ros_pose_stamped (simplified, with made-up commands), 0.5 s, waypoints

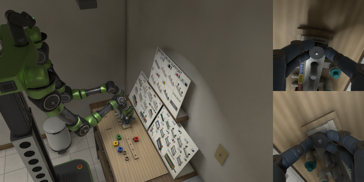R 587 -27 71, 0 0 -100, -93 37 0, 20, tips 0 -17 143, 12 21 147, -12 19 146. L 588 165 73, 1 0 -100, 100 6 1, 19, tips 0 18 144, 12 -15 146, -12 -21 147. Base. Camera 172 -1090 1353, 31 70 -65, 92 -38 4
right_pose: {position: {x: 0.5873, y: -0.0268, z: 0.0706}, orientation: {x: 0.562, y: -0.827, z: -0.001, w: 0.002}}
right_gripper: {position: 0.0202}
right_thumb: {thumb_x: 0.0000, thumb_y: -0.0173, thumb_z: 0.1432}
right_index: {index_x: 0.0115, index_y: 0.0214, index_z: 0.1467}
right_middle: {middle_x: -0.0115, middle_y: 0.0188, middle_z: 0.1460}
left_pose: {position: {x: 0.5879, y: 0.1647, z: 0.0727}, orientation: {x: 0.685, y: 0.728, z: 0.001, w: 0.002}}
left_gripper: {position: 0.0187}
left_thumb: {thumb_x: 0.0000, thumb_y: 0.0181, thumb_z: 0.1442}
left_index: {index_x: 0.0115, index_y: -0.0148, index_z: 0.1459}
left_middle: {middle_x: -0.0115, middle_y: -0.0205, middle_z: 0.1471}
base: {forward: 0.0000, left: 0.0000, turn_left: 0.000}

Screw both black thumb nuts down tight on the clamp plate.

right_pose: {position: {x: 0.5863, y: -0.0261, z: 0.0699}, orientation: {x: 0.773, y: -0.635, z: 0.001, w: 0.000}}
right_gripper: {position: 0.0131}
right_thumb: {thumb_x: 0.0000, thumb_y: -0.0145, thumb_z: 0.1441}
right_index: {index_x: 0.0115, index_y: 0.0148, index_z: 0.1456}
right_middle: {middle_x: -0.0115, middle_y: 0.0144, middle_z: 0.1457}
left_pose: {position: {x: 0.5868, y: 0.1646, z: 0.0706}, orientation: {x: 0.489, y: 0.872, z: -0.001, w: 0.002}}
left_gripper: {position: 0.0292}
left_thumb: {thumb_x: 0.0000, thumb_y: 0.0225, thumb_z: 0.1456}
left_index: {index_x: 0.0115, index_y: -0.0220, index_z: 0.1470}
left_middle: {middle_x: -0.0115, middle_y: -0.0220, middle_z: 0.1469}
base: {forward: 0.0000, left: -0.0001, turn_left: 0.000}
